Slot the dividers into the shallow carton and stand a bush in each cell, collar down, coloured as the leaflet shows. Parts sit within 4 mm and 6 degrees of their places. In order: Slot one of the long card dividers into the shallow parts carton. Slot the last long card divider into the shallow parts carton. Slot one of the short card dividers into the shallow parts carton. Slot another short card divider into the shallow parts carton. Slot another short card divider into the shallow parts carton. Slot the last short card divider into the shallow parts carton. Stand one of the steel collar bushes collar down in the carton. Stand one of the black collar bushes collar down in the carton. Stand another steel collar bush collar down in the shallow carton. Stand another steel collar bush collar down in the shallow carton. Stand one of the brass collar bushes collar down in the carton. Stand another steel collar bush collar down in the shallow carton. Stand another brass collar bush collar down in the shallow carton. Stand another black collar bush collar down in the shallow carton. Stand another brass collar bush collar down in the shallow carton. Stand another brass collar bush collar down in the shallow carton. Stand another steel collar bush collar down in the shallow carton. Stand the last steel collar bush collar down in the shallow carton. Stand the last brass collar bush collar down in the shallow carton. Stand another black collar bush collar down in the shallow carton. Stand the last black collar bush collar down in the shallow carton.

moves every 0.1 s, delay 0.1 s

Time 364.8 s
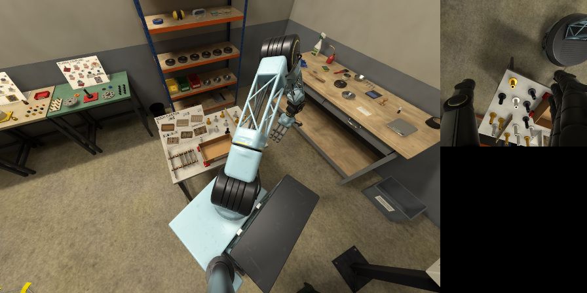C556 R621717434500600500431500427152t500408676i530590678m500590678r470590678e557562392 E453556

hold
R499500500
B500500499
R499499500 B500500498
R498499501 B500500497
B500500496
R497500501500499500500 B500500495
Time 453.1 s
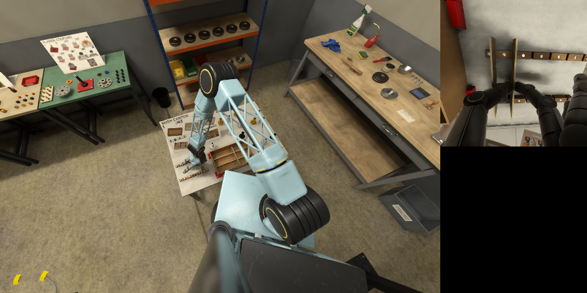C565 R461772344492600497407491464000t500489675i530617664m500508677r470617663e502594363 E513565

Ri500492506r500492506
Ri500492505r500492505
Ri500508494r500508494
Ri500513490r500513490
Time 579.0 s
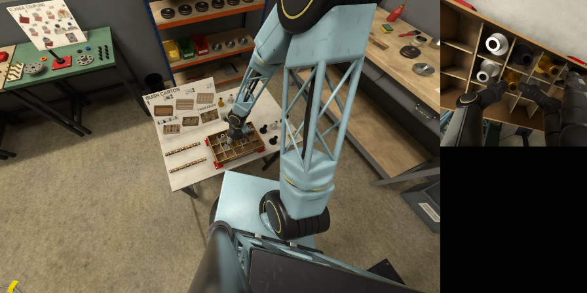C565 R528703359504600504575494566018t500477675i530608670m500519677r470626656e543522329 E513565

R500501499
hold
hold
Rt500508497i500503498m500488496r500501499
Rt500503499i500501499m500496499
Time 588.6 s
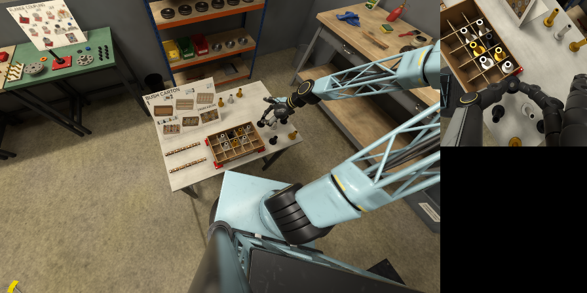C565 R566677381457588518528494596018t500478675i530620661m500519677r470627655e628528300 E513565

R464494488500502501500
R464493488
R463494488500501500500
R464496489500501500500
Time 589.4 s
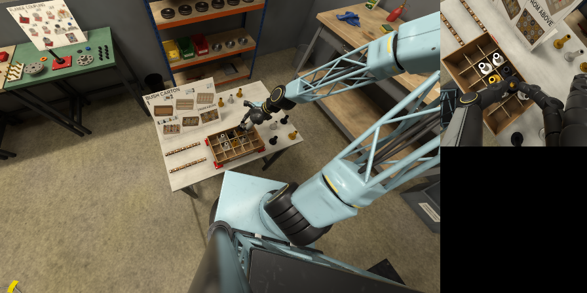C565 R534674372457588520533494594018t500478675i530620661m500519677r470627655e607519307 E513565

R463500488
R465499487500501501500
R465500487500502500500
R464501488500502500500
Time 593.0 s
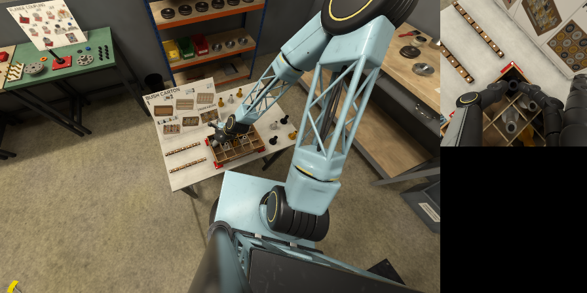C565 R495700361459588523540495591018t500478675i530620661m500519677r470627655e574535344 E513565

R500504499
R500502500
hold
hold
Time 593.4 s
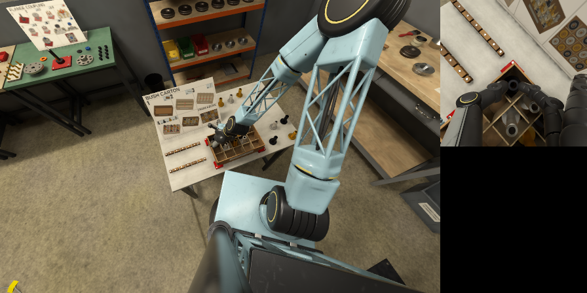C565 R495702361459588523540495591018t500478675i530620661m500519677r470627655e574537345 E513565

hold
R500500500t500506498i500502498m500491497
Rt500499500i500501500m500499500
R500500499m500501500
Rt500499500i500501499
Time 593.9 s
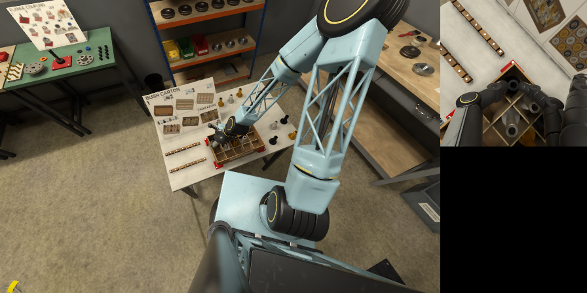C565 R495702361459588523540495591020t500476675i530619662m500520677r470627655e574537345 E513565

Rt500499500m500501500
R500500500
hold
Rm500500499
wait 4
R501499500t500499500m500501500
R501497500
R501493499t500498500m500502501
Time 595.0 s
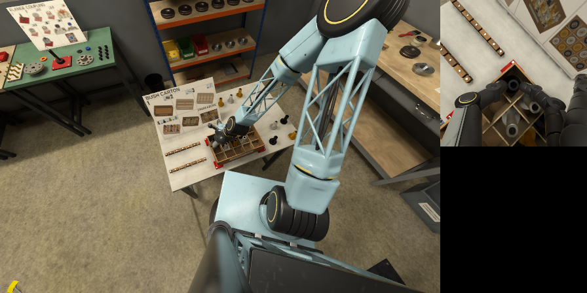C565 R495702361459588523540495591024t500475676i530620661m500522677r470627655e574536345 E513565

R502489498i500503498m500502501r500499501
R502483499t500498500i500503497m500503501
R503479502i500503497
R509479514500498500500i500503498r500499501
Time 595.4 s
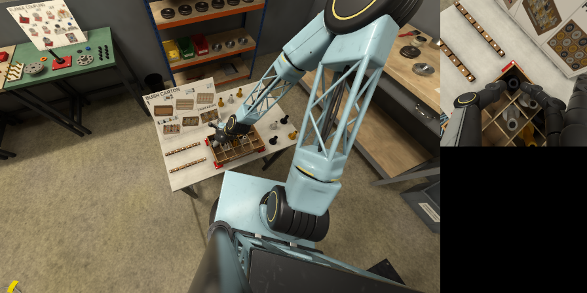C565 R496696360459588523540494591028t500473676i530621660m500524678r470626656e574530338 E513565

R516481526500495500500
R522486533500494500500
R522491535500495500500
R519494536500496500500
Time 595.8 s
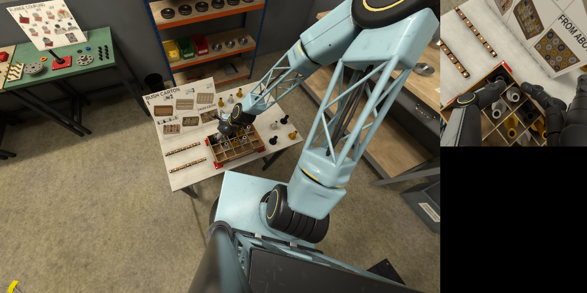C565 R503689371458588521534494594029t500473676i530624657m500525678r470625657e584527332 E513565

R517495538500496500500
R516496540500497500500
R515496541500497500500
R513496541500497500500
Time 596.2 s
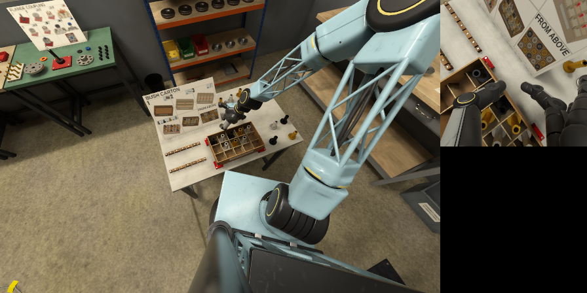C565 R510687388457588518529494596029t500473676i530624657m500525678r470625657e590530334 E513565

R511497543500497500500
R509499543500497500500
R507501543500496500500
R503501543501496500500
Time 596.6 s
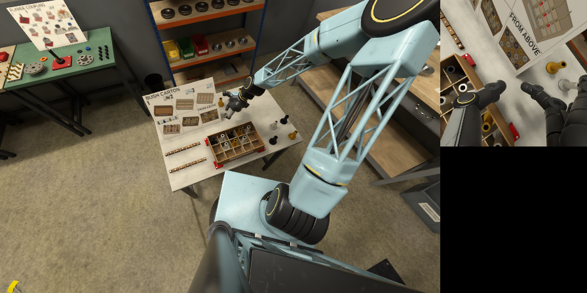C565 R515686406456588515524495597029t500473676i530625657m500525678r470625657e593537340 E513565

R500501542501497500500
R496501542501497500500
R494501542501496500500
R492503540500496500500
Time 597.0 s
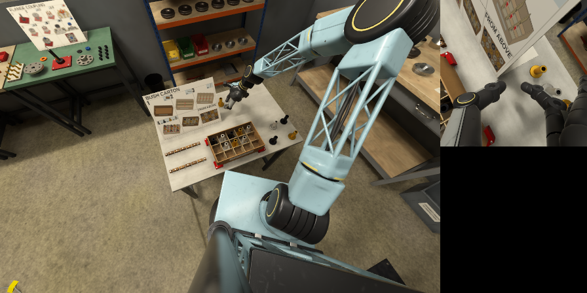C565 R515687424455588513518495598029t500473676i530625657m500525678r470625657e591545348 E513565

R490505539500496500500
R485507538501495500500
R483510536501495500500
R487511526501496500500
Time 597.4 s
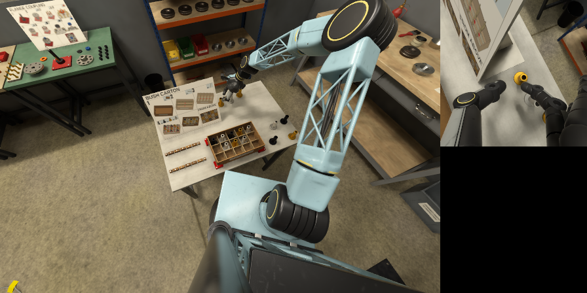C565 R510689441454588509510495599029t500473676i530625657m500525678r470625657e586557358 E513565

R493509514501497500500
R498505505
R499503502
hold
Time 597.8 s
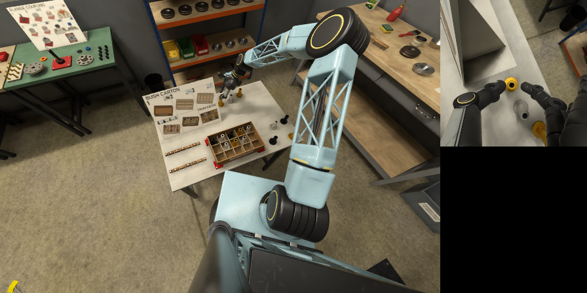C565 R507693447454588507507495600029t500473676i530625657m500525678r470625657e584562361 E513565

hold
hold
hold
R501506499t500498500m500503500
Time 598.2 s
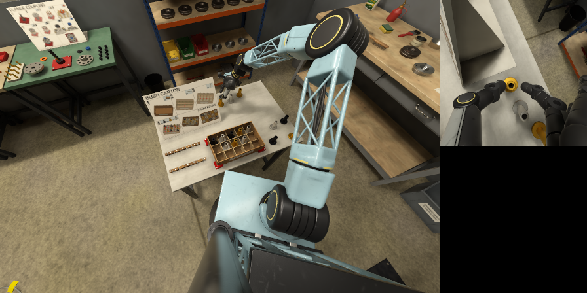C565 R507693447454588508507495600029t500473676i530625657m500525678r470625657e584562361 E513565

R501513499t500495500m500506500
R501519498
R500521498
R500517498500499501500
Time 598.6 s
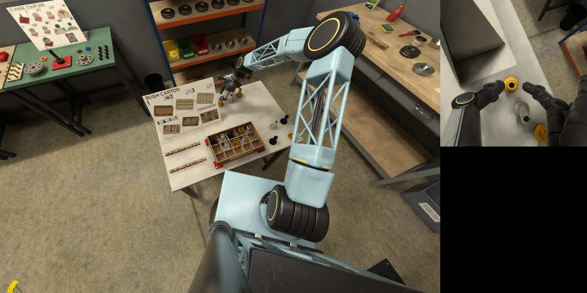C565 R507699446454588508507495600038t500469676i530625657m500530678r470625657e585566363 E513565

R500510499
R501504499500500500500
R500502499
hold
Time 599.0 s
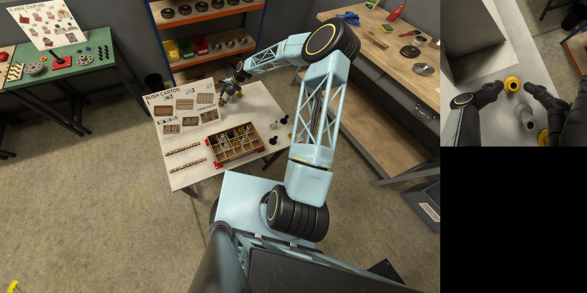C565 R507703446453588507506495600040t500468676i530625657m500531678r470625657e585568364 E513565

hold
hold
hold
R499500501t500503500m500497500
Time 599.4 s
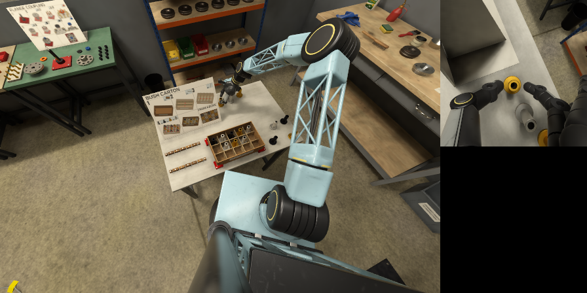C565 R507703446453588507506495600040t500468676i530625657m500531678r470625657e585568364 E513565

R499501502t500507500m500494500
Rt500510500m500490500
Rt500502500m500497500
Rt500508498i500496504m500488497r500497502
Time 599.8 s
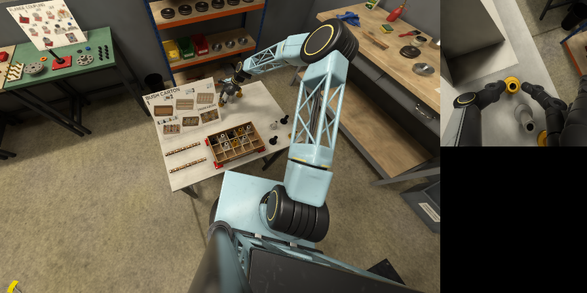C565 R507704446453588507506495600026t500474676i530625657m500523678r470625657e585569365 E513565

Rt500499500i500501500m500499500r500499500
Rm500497500r500500499
Rt500506498i500499500m500493498r500499501
Rt500513496i500495504m500482493r500496503
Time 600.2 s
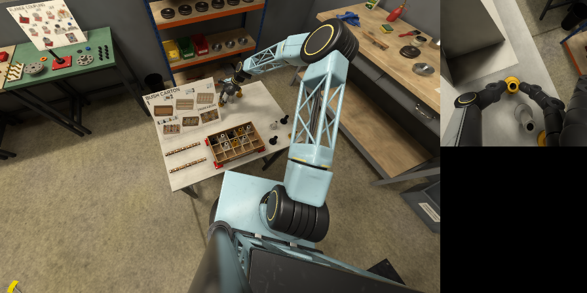C565 R507704446453588507506495600022t500475675i530623658m500520677r470623657e585569365 E513565

Rt500520493i500492506m500474488r500493505
Rt500518493i500493506r500492506
Rt500518493i500495504m500475489r500492506
Ri500504497r500502499
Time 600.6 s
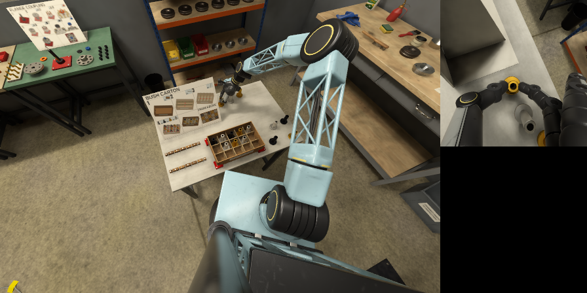C565 R507704446453588507506495600018t500478675i530612668m500518677r470615664e585569365 E513565

Ri500504497r500506495
Ri500504497r500508494
Ri500504497r500506496
Ri500504497r500503498
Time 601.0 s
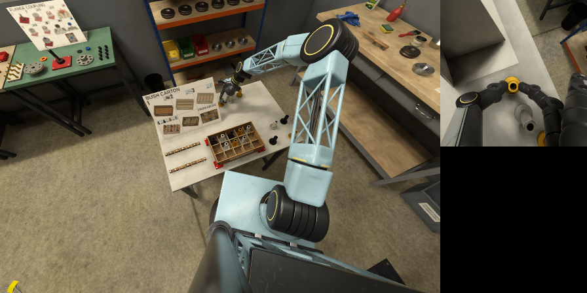C565 R507704446453588507506495600018t500478675i530616665m500518677r470622659e585569365 E513565

Ri500504497r500504497
Ri500504497
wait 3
R500489500
R500478499
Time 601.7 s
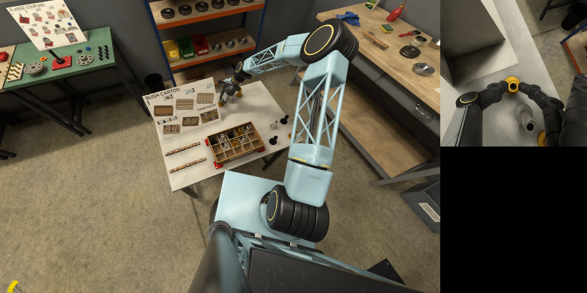C565 R507704446453588507506495600018t500478675i530619662m500518677r470626656e585568364 E513565

R500468499e503481489
R501463498e504478487
R504462496
R506464490
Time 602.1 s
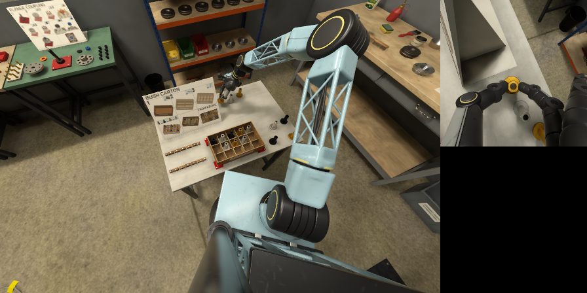C565 R507690446453588508506495600018t500478675i530619662m500518677r470626656e586558359 E513565

R512473481
R518482472
R520489467
R518492465
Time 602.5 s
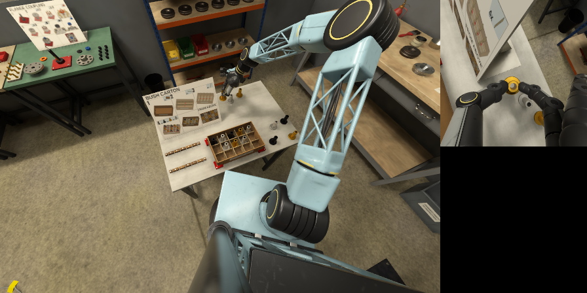C565 R513680437453588508507494600018t500478675i530619662m500518677r470626656e592547350 E513565

R516494464500498500500
R515495464499497500500
R513496462499496500500
R511497461499495500500
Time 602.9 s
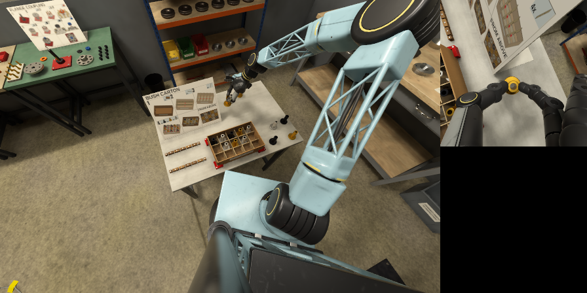C565 R519678421453588507504494600018t500478675i530619662m500518677r470626656e598540340 E513565

R508497460499494500500
R506497460499494500500
R503498460499494500500
R501498461499494500500
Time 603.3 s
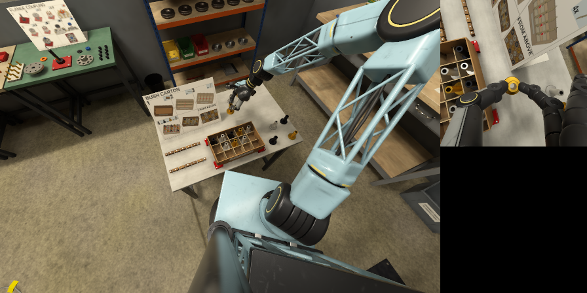C565 R522677404453588503496494600018t500478675i530619662m500518677r470626656e602534332 E513565

R497499461499495500500
R495499460499495500500
R492500461500494500500
R489501462500494500500e503496492
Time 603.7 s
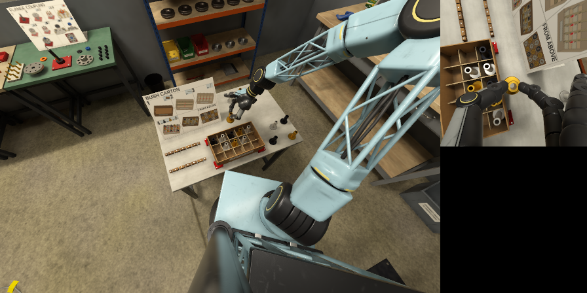C565 R521677387453588500488494599018t500478675i530619662m500518677r470626656e603530326 E513565

R487502463499494500500e501497494
R486501463499495501500e497495495
R483499464499495501500e493493495
R480498464499494500500e491494497
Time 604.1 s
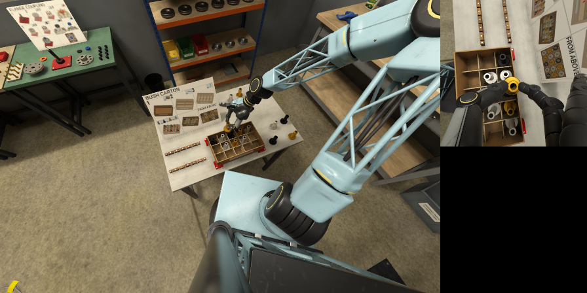C565 R515677371453588496480494598018t500478675i530619662m500518677r470626656e602527324 E513565

R480499465500493500500e490495498
R481501465500493500500e490496500
R481504466499492500500e488499505
R480508469499491500500e487503511
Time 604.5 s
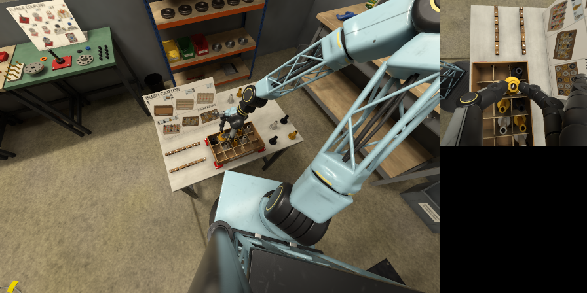C565 R506678355454588491471494595017t500478675i530619662m500518677r470626656e597525324 E513565

R486518479500494500500e489511519
R495527490e493517525
R500525496e496517522
R501517498e497512514
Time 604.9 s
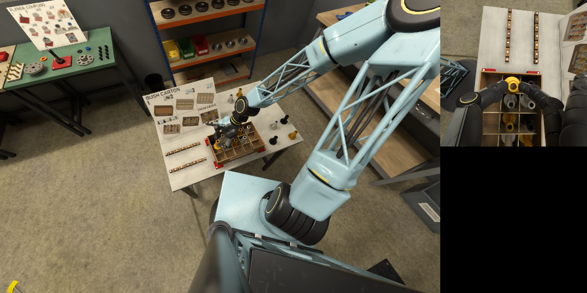C565 R501687348455588488464495593017t500478675i530619662m500518677r470626656e593531333 E513565

R500508499e497505506
R500502500500500500500e498501502
Re499499500
hold
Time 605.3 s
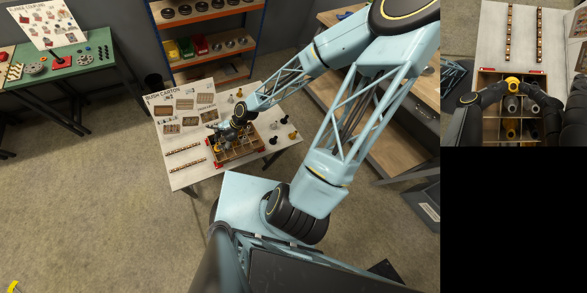C565 R501690347454588487464495593017t500478675i530619662m500518677r470626656e593533335 E513565

hold
R499501501
R497503501
R497508501
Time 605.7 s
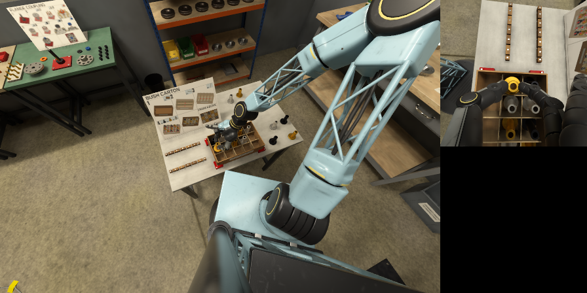C565 R500691348455588487464495593017t500478675i530619662m500518677r470626656e592533337 E513565

R499513501
R500516502
R500517502
R500515500
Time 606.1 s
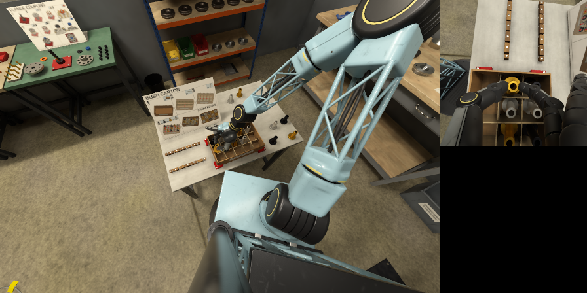C565 R500698348454588487464495593017t500478675i530619662m500518677r470626656e591539342 E513565

R500513499
R500508500
R500505501
hold
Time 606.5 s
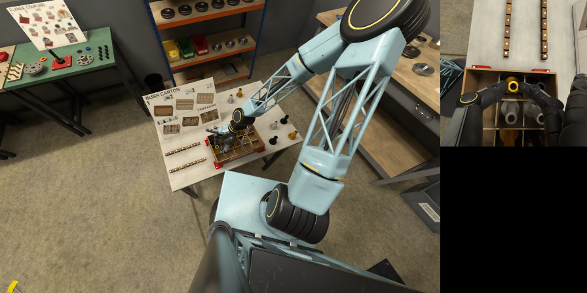C565 R500703348454588487464495593017t500478675i530619662m500518677r470626656e589542346 E513565

hold
hold
R501499498
R501499497
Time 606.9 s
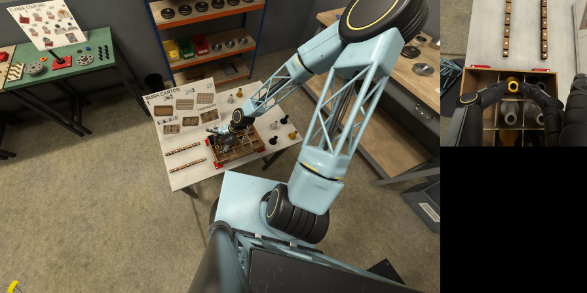C565 R500703348455588487464495593017t500478675i530619662m500518677r470626656e589542346 E513565

R500499497
hold
R500499500
hold
hold
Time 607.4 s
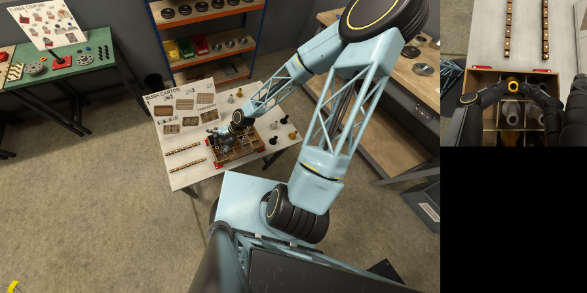C565 R500703348455588487464495593017t500478675i530619662m500518677r470626656e589542346 E513565

hold
R500500500t500509497i500502498m500487495r500501499
Rt500499500i500501500m500499500r500499500
Rm500501500r500499500
hold
Rt500500499r500503497
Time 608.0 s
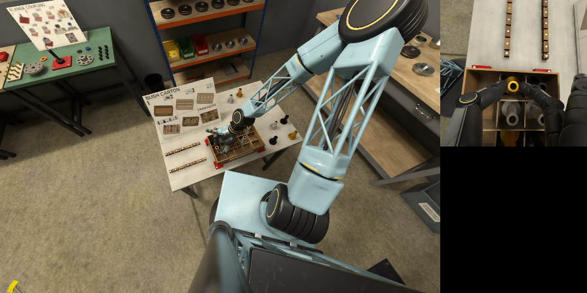C565 R500703348455588487464495593021t500476675i530619662m500520677r470622659e589542346 E513565

Rt500499500i500500501m500500499
Rt500497500m500503500
Rt500497500i500499501m500503500
hold
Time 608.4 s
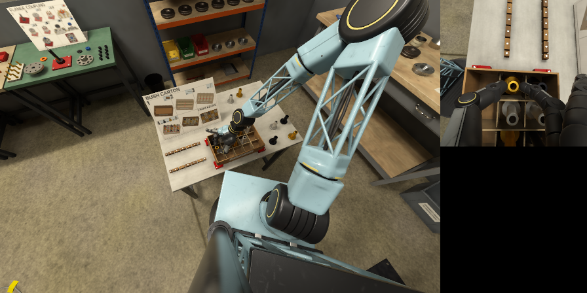C565 R500703348455588487464495593024t500474675i530618663m500522677r470622659e589542346 E513565

Ri500504496m500502500r500504497
Ri500505495m500502501
Rt500499501i500505495m500502501r500502498
Ri500505496m500502501
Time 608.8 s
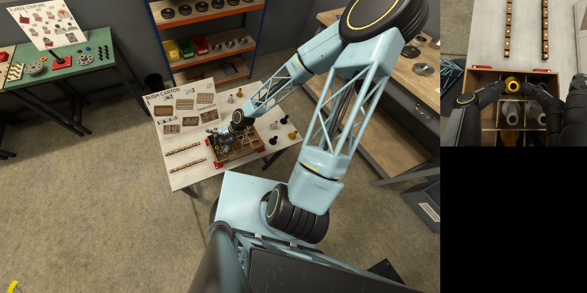C565 R500703348455588487464495593029t500473675i530618663m500525678r470624657e589542346 E513565

hold
Ri500505496
R500494500i500504496m500501500
R501484500i500503497
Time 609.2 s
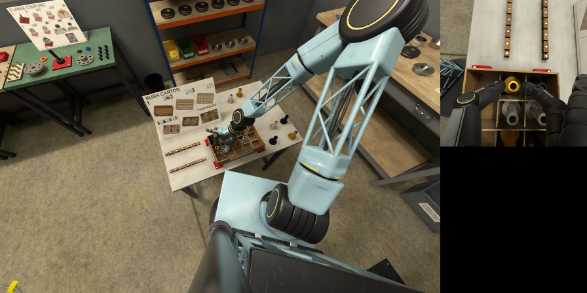C565 R500702348455588487464495593031t500472676i530622660m500526678r470625657e589541345 E513565

R504475503501500499500i500503497
R509471510501500498500i500505496
R513474520501500496500
R517481530502500495500i500503497
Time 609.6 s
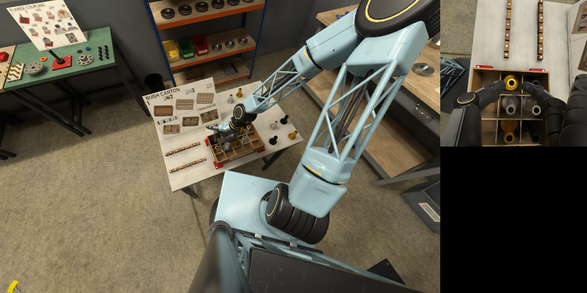C565 R502692351457589489464494593032t500472676i530623658m500526678r470625657e590531335 E513565

R519489537502500495500
R520494540502500495500
R521496541501500495500
R520496539502500496500
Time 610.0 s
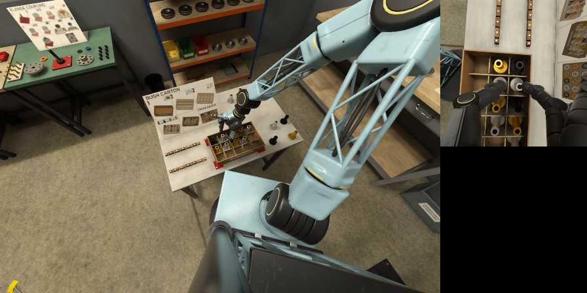C565 R511687366463593491464494593032t500472676i530625657m500526678r470625657e589528332 E513565

R520497538502501496500
R521497539502501496500
R520497539502500496500
R519497538502500496500
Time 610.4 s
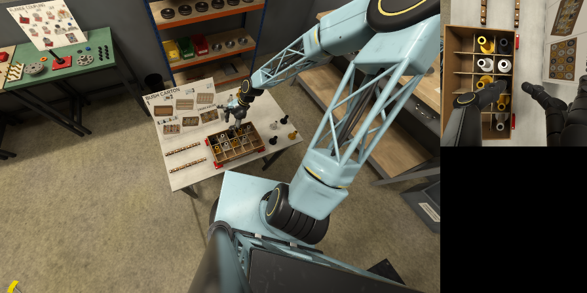C565 R520686383468595493464494593032t500472676i530625657m500527678r470625657e589530334 E513565

R518497539502500496500
R517497541502500496500
R516499543502501496500
R515500543502501496500
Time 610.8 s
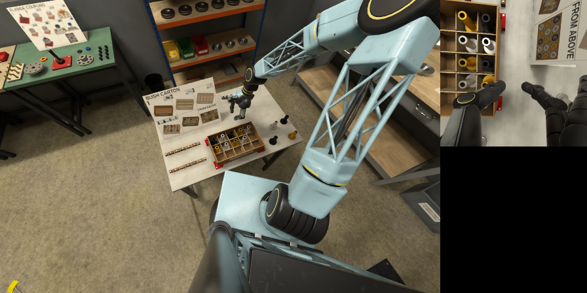C565 R528685400473596495464494593032t500472676i530625657m500527678r470625657e588533338 E513565

R514501542502500496500
R512501541502500496500
R512502541502500496500
R511502542502500497500
